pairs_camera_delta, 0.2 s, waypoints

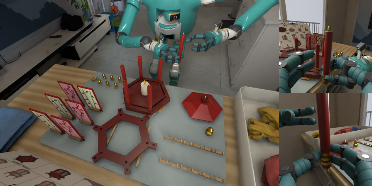R 197 -179 717, 68 51 -53, -73 54 -41, 11, tips 0 -14 145, 12 14 145, -12 14 146. L 245 -232 668, -94 29 -16, -32 -69 65, 40, tips 0 29 145, 12 -28 147, -12 -28 147. Base. Camera 1340, -7 -67 -74

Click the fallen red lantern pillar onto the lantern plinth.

R: position x=+5 y=+1 z=-7 rotation rx=-0.6 ry=+0.5 rz=+0.1 grip=-11 thumb thumb_x=+0 thumb_y=+23 thumb_z=-11 index index_x=+0 index_y=-20 index_z=-10 middle middle_x=+0 middle_y=-21 middle_z=-10 | L: position x=+0 y=+0 z=+0 grip=-1 thumb thumb_x=+0 thumb_y=-1 thumb_z=+0 index index_x=+0 index_y=+0 index_z=+0 middle middle_x=+0 middle_y=+0 middle_z=+0 | base forward=+0 left=+0 turn_left=+0.0
